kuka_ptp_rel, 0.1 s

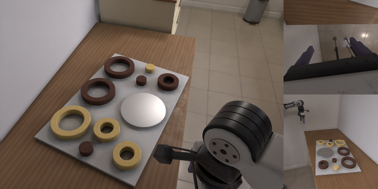R joints -77 103 67 111 -112 -105 -40, 634 135 277, 0 0 -100, 0 -100 0, 110. Torso joints 654. Base. Camera 758 298 732, -1 -70 -72, -100 -2 3

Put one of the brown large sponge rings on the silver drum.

PTP_REL {A1 -0.08, A2 0.00, A3 -0.07, A4 0.05, A5 -0.03, A6 -0.01, A7 0.01}
SET_base({forward 23.1, left -16.5, turn_left -2.36})
